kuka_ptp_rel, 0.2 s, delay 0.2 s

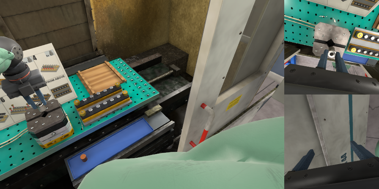R joints -28 53 -54 113 -69 -50 16, 240 -274 725, 81 8 -58, -57 -10 -81, 110. L joints 66 73 -76 106 81 -83 38, 693 513 1134, 0 0 -100, 8 -100 0, 23. Torso joints 930. Base. Camera 135 370 1568, 64 -32 -70, -49 -87 -4

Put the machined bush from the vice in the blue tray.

R: PTP_REL {A1 0.02, A2 -0.01, A3 0.00, A4 0.01, A5 0.06, A6 0.01, A7 -0.05}
L: PTP_REL {A1 -2.10, A2 0.56, A3 -0.67, A4 4.60, A5 -2.00, A6 1.50, A7 4.32}
L: GRIP(0.0)
